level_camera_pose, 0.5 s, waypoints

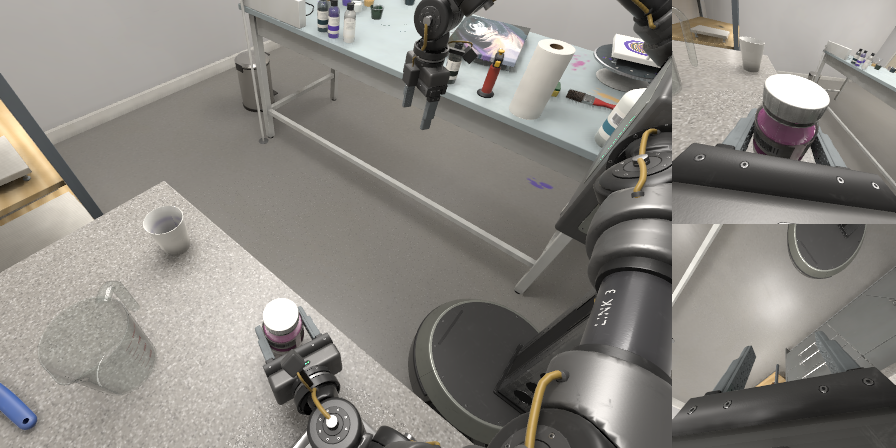R 200 456 719, 0 100 0, 31 0 -95, 84. L -77 588 256, -47 26 85, 88 0 48, 67. Camera 652, 2 77 64, 100 -3 0
R550614430500600500531500405084 L481647314453526585588500548067

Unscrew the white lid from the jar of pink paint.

L481645314454526585588500548059
